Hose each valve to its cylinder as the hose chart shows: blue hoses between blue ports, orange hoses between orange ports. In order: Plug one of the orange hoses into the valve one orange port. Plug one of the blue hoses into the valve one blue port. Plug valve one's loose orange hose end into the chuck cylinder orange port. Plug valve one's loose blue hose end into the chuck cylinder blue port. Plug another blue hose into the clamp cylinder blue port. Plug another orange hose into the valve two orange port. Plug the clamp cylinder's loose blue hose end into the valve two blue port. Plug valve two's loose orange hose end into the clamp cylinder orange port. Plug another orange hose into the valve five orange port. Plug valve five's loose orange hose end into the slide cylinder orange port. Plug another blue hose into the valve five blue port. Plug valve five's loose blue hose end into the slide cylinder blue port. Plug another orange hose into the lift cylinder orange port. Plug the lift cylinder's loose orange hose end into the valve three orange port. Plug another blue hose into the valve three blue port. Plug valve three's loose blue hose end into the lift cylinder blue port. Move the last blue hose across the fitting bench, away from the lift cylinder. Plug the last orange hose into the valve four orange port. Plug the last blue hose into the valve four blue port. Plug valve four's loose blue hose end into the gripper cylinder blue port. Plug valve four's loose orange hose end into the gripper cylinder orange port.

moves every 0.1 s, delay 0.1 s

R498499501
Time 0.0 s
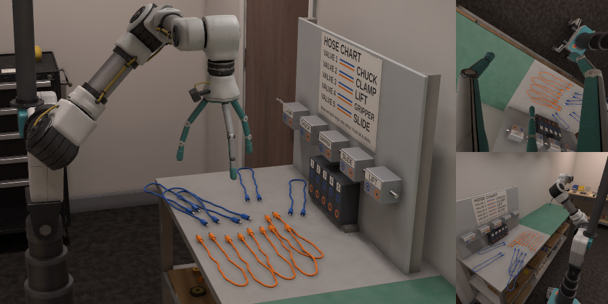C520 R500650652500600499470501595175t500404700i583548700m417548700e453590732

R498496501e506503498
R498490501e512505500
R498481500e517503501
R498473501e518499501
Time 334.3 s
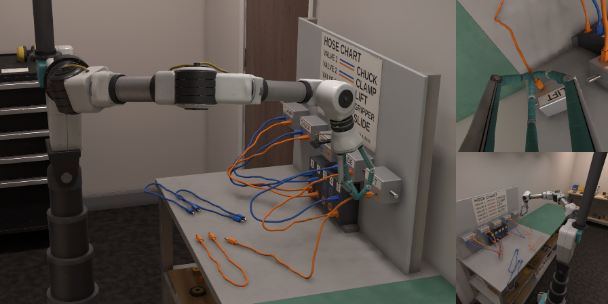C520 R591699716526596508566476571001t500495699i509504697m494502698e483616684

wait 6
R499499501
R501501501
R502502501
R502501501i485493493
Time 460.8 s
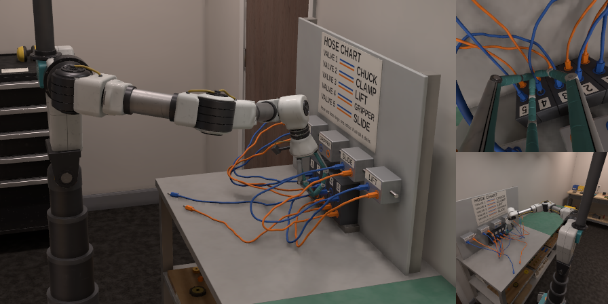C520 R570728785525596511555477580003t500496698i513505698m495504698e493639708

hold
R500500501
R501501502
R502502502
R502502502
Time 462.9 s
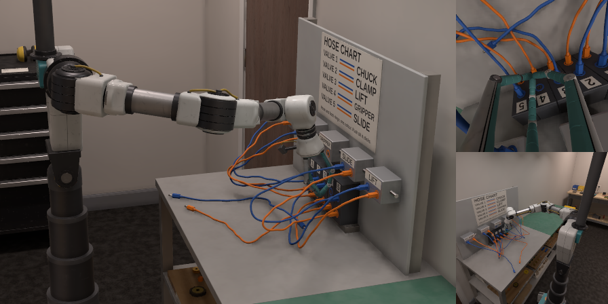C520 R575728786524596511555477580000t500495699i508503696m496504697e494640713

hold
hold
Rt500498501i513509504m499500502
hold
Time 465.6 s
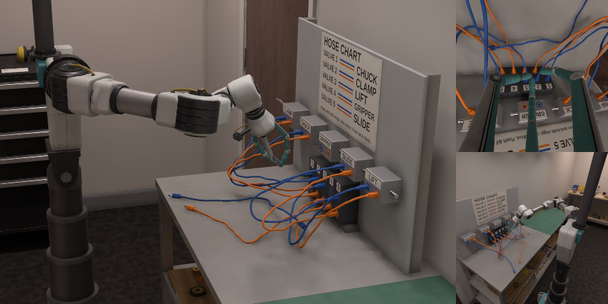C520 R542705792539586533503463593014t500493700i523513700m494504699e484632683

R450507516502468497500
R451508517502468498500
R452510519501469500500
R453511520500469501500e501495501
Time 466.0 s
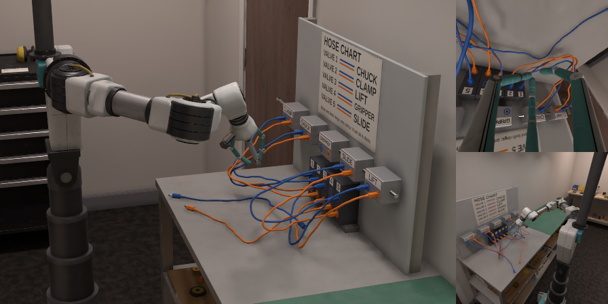C520 R524707798527583548466462586014t500493700i523513700m494504699e480634677

R455512523499469502500
R456512524497469503500
R456513526495470503500
R457514527494470503500
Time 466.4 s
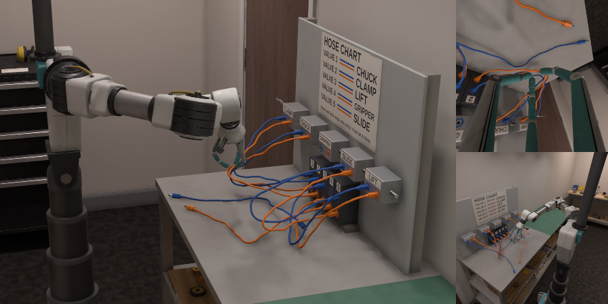C520 R508712806506585553438462569014t500493700i523513700m494504699e482632680

R457515529493470502500
R458516530492470502500
R459518531490471501500e520498554
R460521532490471500500e519499560
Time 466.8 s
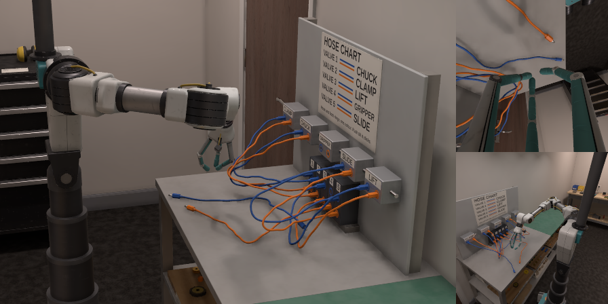C520 R492718815487589544419465546014t500493700i523513700m494504699e489631693

R462524532491471498500e515502563
R463527531491471497500
R465527530492471496500
R467529528493471496500
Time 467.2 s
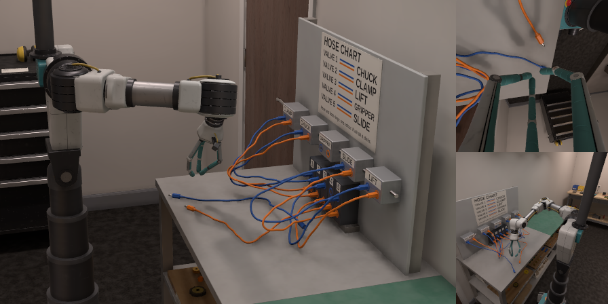C520 R479727825476593527406470519014t500493700i523513700m494504699e495631715

R473529524495472496500
R480527519496474496500
R488522512498479497500
R494516506499484498500
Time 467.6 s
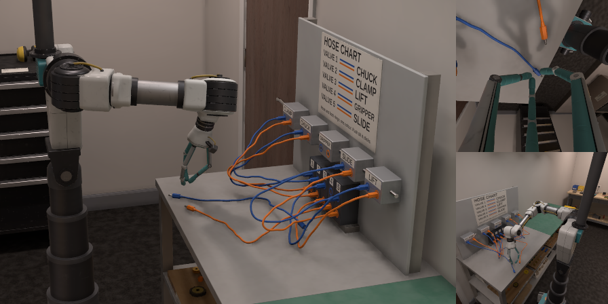C520 R470737832473596512404475489014t500493700i523513700m494504699e496636735

hold
R498503500500496499500
R499500500e501496501
Re501496500
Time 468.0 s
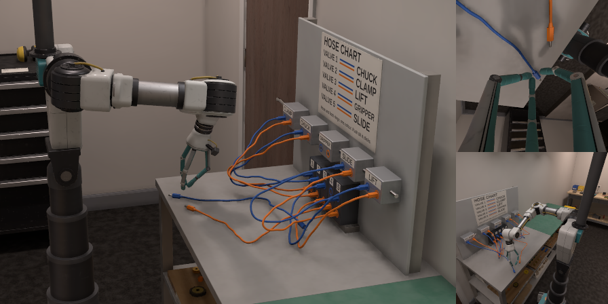C520 R469741833473596509405476479014t500493700i523513700m494504699e495639740

hold
hold
hold
hold
R498505502
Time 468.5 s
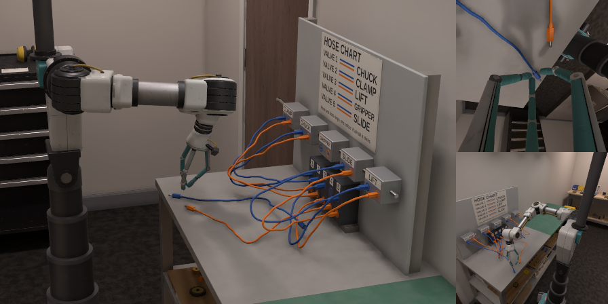C520 R469740833474596509405476479014t500493700i523513700m494504699e495638741

R497511504499499500500
R495518507499498500500
R495522508500497500500
R495522507
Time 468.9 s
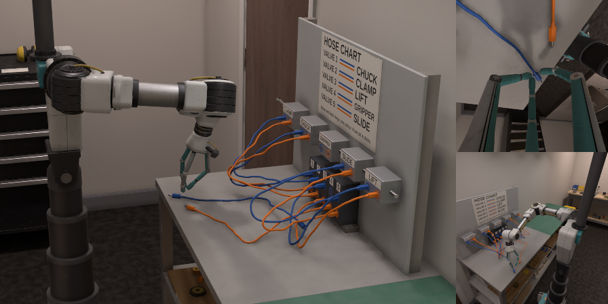C520 R469744834473596508406476478014t500493700i523513700m494504699e495640743

R497519504500499499500
R497514502
R498509501
hold
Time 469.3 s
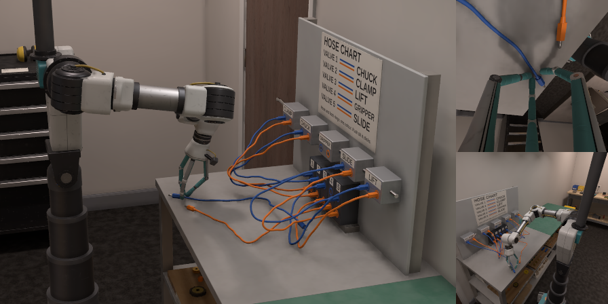C520 R468751835473596507406476476014t500493700i523513700m494504699e494645745

R499503500
Rt500497502
Rt500496503i500499500
Rt500494503i500498500
Rt500497501i491494500m506496496
Rt500502499i485491496
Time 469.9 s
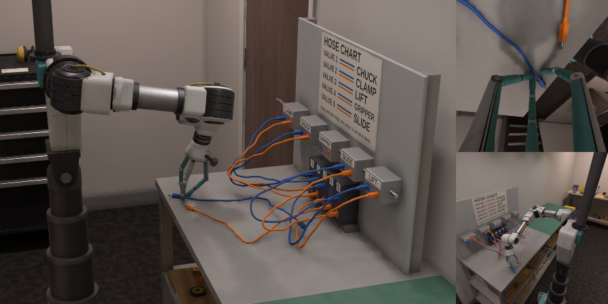C520 R468751835474596508406476476013t500496699i523513700m494505700e494645746

Rt500504497i485492495m505496497
Rt500507497i485492494
Rt500508497i485492494
Rt500510497
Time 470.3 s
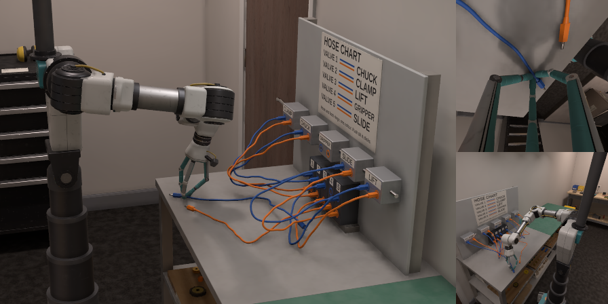C520 R468752836474596508406476476003t500497697i512507697m496504698e494645746

Rt500511497
hold
Rt500511497
hold
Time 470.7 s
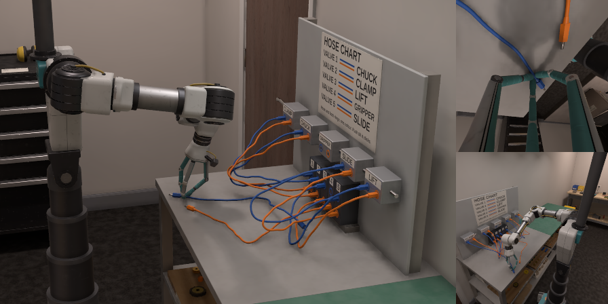C520 R468752836474596508406476476003t500498698i511508697m495505698e494645746

hold
hold
Rt500509496
R494499501
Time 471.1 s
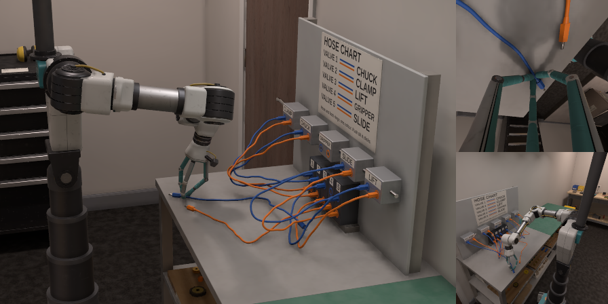C520 R468752836474596508406476476003t500499698i511509697m495506698e494645746

R489496504500502500500t500508496
R481491511500504500500t500505497
R473484520500507500500t500502499e498492514
R466480532500508500500t500501500i486491494e495492527
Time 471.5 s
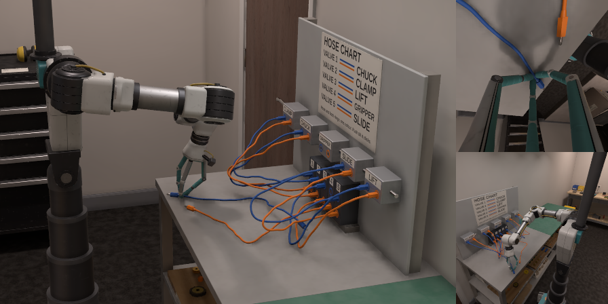C520 R466751837474596508405476478003t500498698i511508697m495505698e494645746

R462479545500509500500e491493538
R460482556500510500500i486492494e486498548
R461484563500510500500e481499554
R461485567500510500500
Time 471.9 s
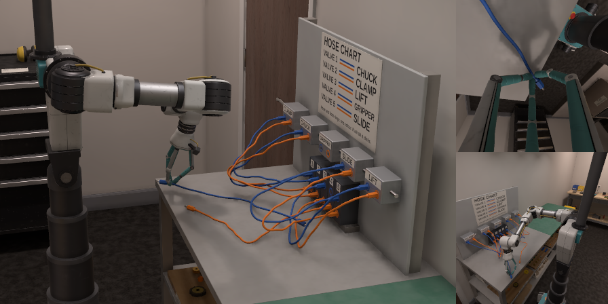C520 R454744850475596511404476488003t500496698i511506697m495504698e491643759

R462485569500510500500i485492494
R462485569500510500500
R463484567501511500500e465499555
R467479556501513500500
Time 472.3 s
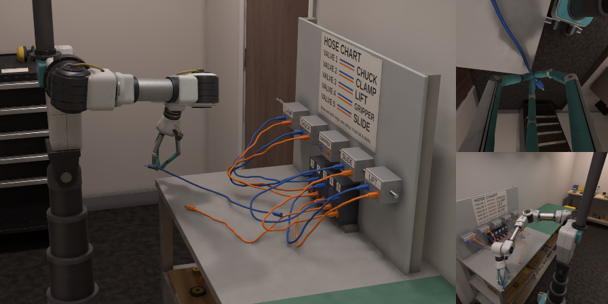C520 R441740874476596513403476500003t500496699i511506698m495503698e482644779

R475471538501517500500
R487460513501522500500
R498450488500527500500
R505442471501531500500
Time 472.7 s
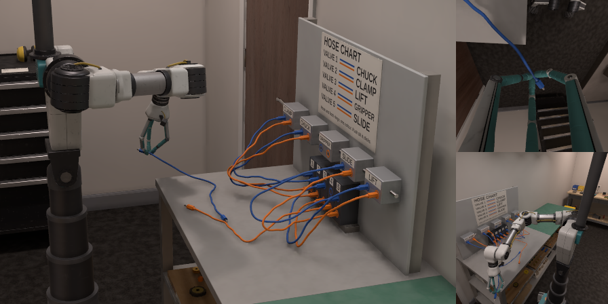C520 R432731890479596517405476518003t500496699i511506698m495503698e474640790

R508438461500533500500
R509437459500533500500e523454461
R509437459499533500500e518452462
R511443458499532501500e515456461
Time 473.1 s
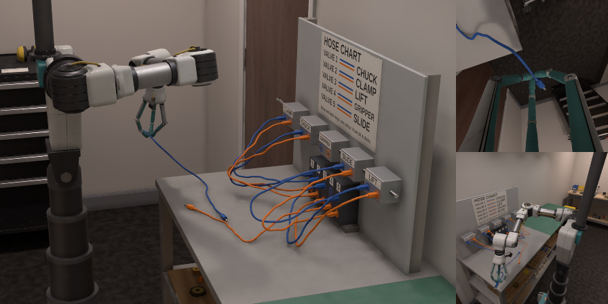C520 R435711879488596525418476552003t500495699i511505698m495503698e483626778

R515454456499531501500
R522471451499528501500
R530489446499524500500
R536505441499521500500
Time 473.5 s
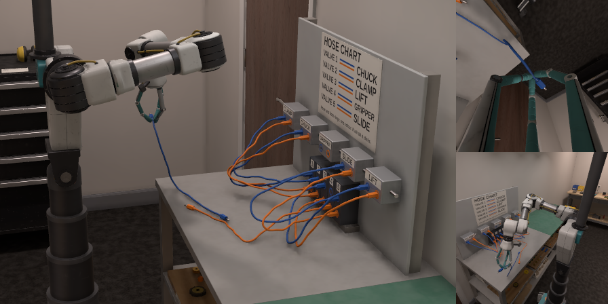C520 R441694864497596528442475578003t500495699i511505698m495503698e488612764

R540515439499519500500
R541519438499518500500e514510432
R541521438499518500500e509510432
R541521438499518500500e505510429
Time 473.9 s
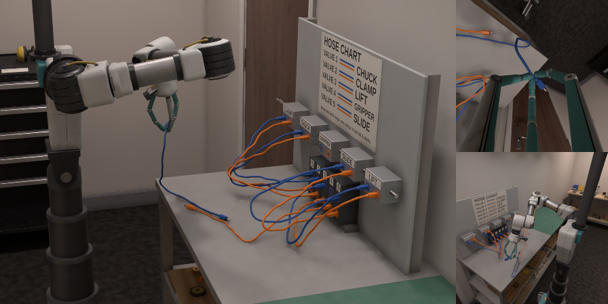C520 R455697843504596528463475589003t500495699i511505698m495503698e494614742

R541521438499518500500
R541521438499518500500
R541520438499518500500
R541520438499518500500
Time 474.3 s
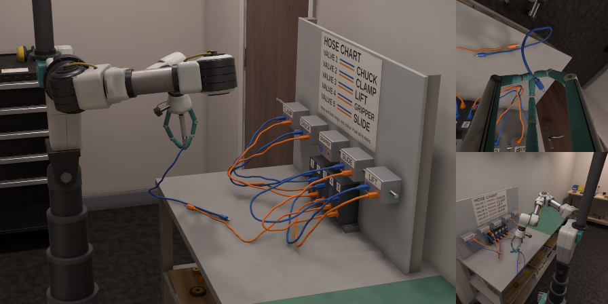C520 R471704821509596527483475595003t500495699i511505698m495503698e495618717

R541520438499519500500e482513430
R543520441499519499500
R545519445499520499500
R548518454499522499500
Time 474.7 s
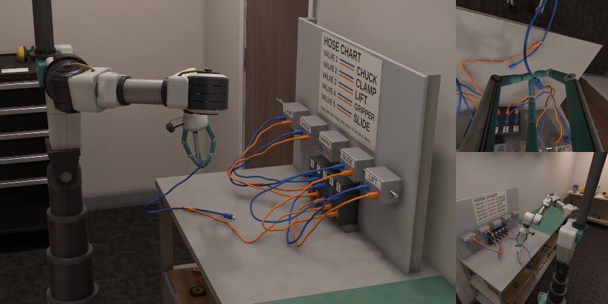C520 R486712799514596524505475597003t500495699i511505698m494503698e489623694

R553514465500525500500
R558511474500528500500
R562509481499530500500
R564508485499530499500e504502506
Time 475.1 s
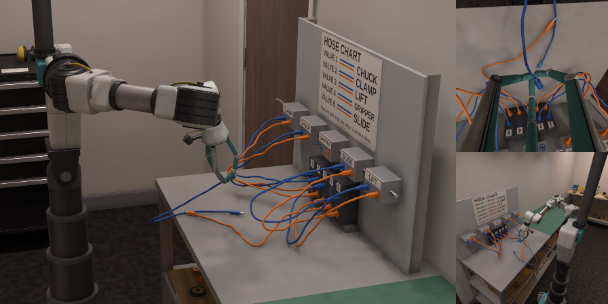C520 R504718785520596519532475592003t500495699i511505698m494503698e484628682

R564508488499529499500e507502512
R563507492500525499500e509501515
R562504497500519499500
R562502503500511499500
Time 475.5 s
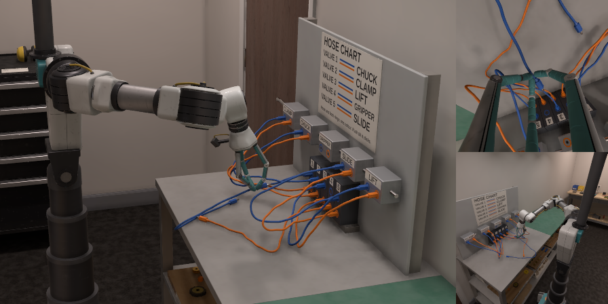C520 R527721779525596510561476576003t500495699i511505698m494503698e486628686

R561501507500504499500
R559502510500499499500e512504529
R554503511e511502530
R548506511500498499500
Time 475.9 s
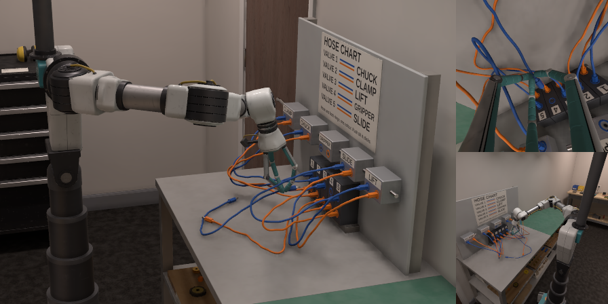C520 R549722780525596508568477570003t500496699i511504698m495503698e490629695

R539510510
R528512509500499499500
R519510507
R510506504
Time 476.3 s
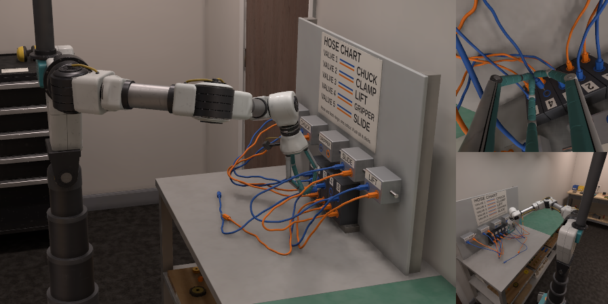C520 R564726784525596508566477571003t500495699i511504698m495503698e493631705

R504502502
hold
hold
hold
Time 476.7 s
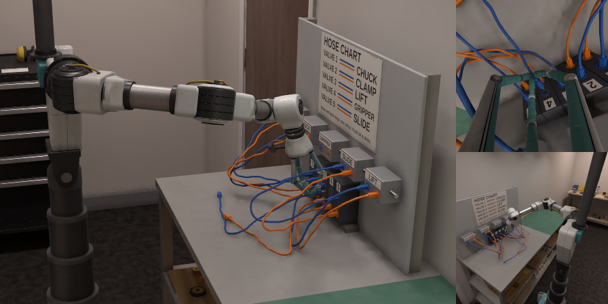C520 R567728784526596508566476571003t500495699i511504698m495503698e494633708

hold
hold
hold
hold
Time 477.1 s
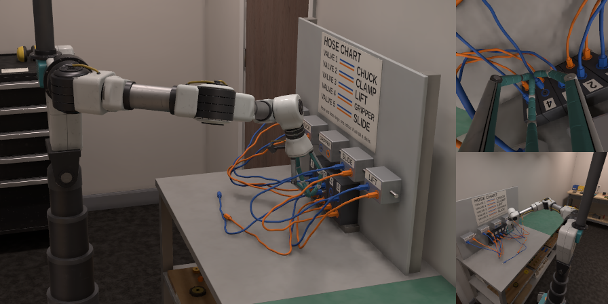C520 R567728784526596508566476571002t500495699i511504698m495503698e494633708

hold
hold
hold
hold
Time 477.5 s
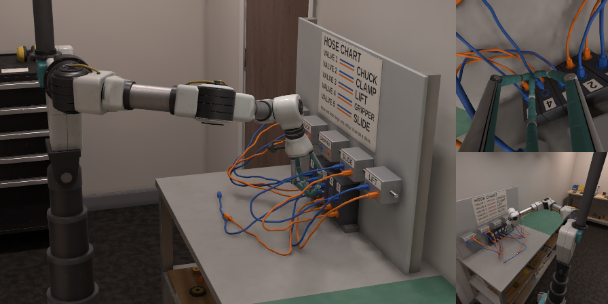C520 R567728784526596508566476571002t500496699i511504698m495503698e494633708

hold
hold
hold
hold
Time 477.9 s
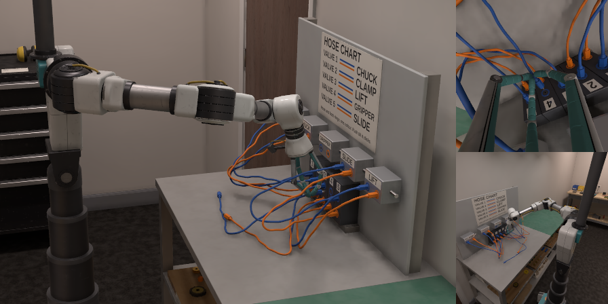C520 R567728784526596508566476571002t500496699i511504698m495503698e494633708

hold
hold
hold
hold
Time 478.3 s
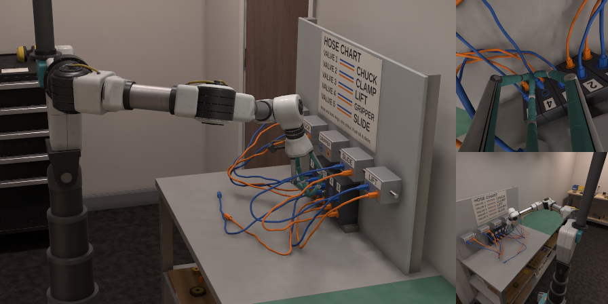C520 R567728784526596508566476571002t500496699i511504698m495503698e494633708

hold
hold
hold
hold
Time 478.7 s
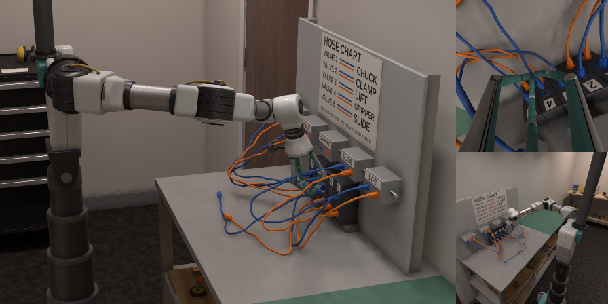C520 R567728784526596508566476571002t500496699i511504698m495503698e494633708

hold
hold
hold
hold
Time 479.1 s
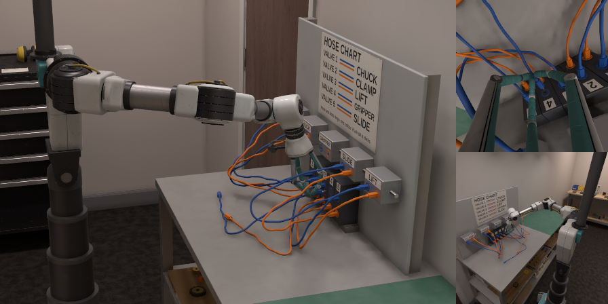C520 R567728784526596508566476571002t500496699i511504698m495503698e494633708

hold
hold
hold
hold
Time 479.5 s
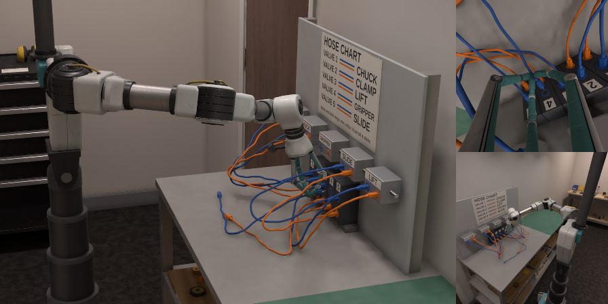C520 R567728784526596508566476571002t500496699i511504698m495503698e494633708

hold
R502498501499500500500
R505498502
R508498503499501500500
R508499503
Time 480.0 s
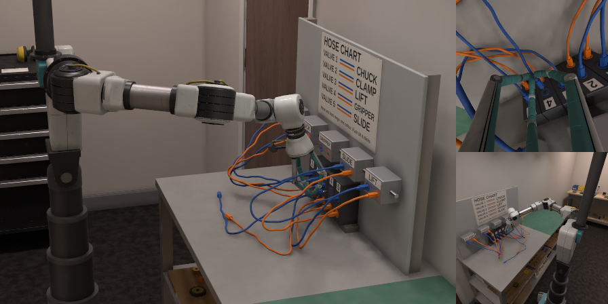C520 R568727784526596508566476571002t500496699i511504698m495503698e494633709

hold
hold
hold
R499498501
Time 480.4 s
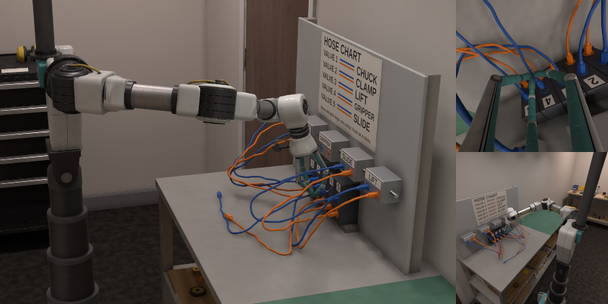C520 R570728785526596507567477571002t500496699i511504698m495503698e494633711

hold
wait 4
R500500501
R501501501
R502502501
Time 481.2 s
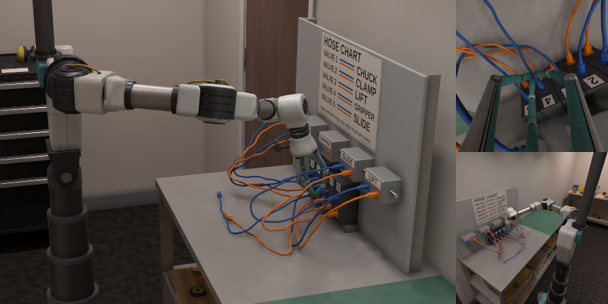C520 R570728785526596507566477571002t500496699i511504698m495503698e494634711

R502502501
R502501501
R502500501
R503498502
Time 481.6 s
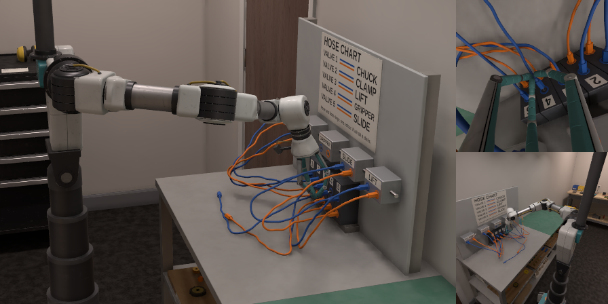C520 R572729785526596507567477571002t500495699i511504698m495503698e495634712

R503496503
R504494504i484494494
R505493504
R506493504
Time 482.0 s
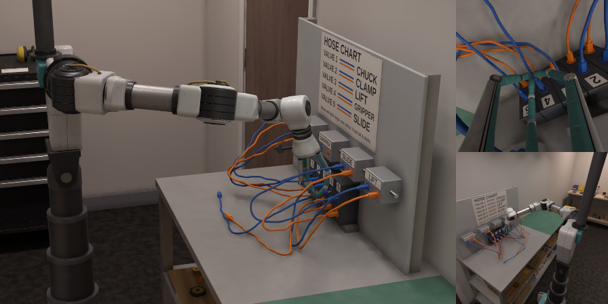C520 R572729786526596507566477571003t500494699i511503698m495502698e495635713

R507494504500500500500
hold
hold
R502496502
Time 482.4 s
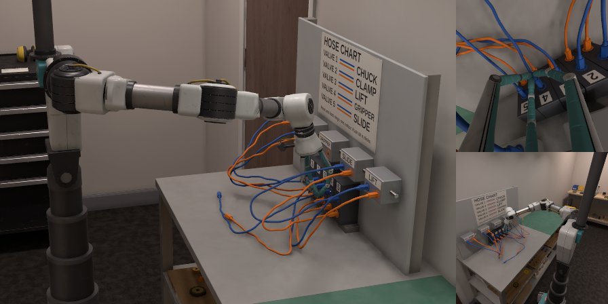C520 R574728786525597507567478571003t500493699i512502698m495501698e495634715

hold
hold
hold
R501498501501498494500t500494500i499505502m494506502
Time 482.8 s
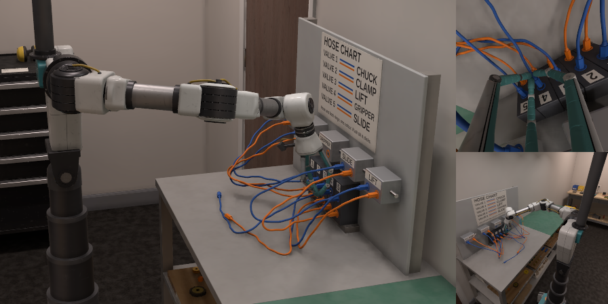C520 R574727787525597507567478571003t500493699i512502698m495501698e495634716

R499499500502495488500t500488500i503508502m489509502
R495501499502492479500t500488500i503510502m487511502e493503464
R490504499502489473500t500495500e490510458
R486505499502488470500t500501500i501500500m499501500e488518458
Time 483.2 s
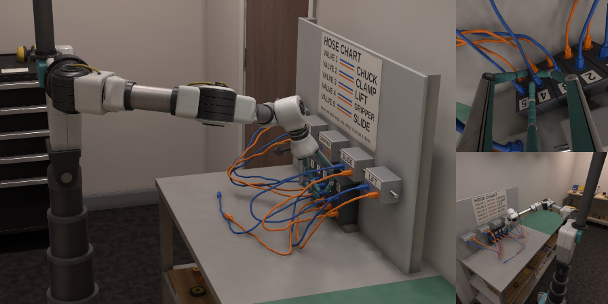C520 R575727786539591510558467575025t500481699i514510700m483510700e494635710

R485505500502487468500m503497500
R487506501501488468500i500498500
R489507501500488467500
R491506501499489466500i500499500
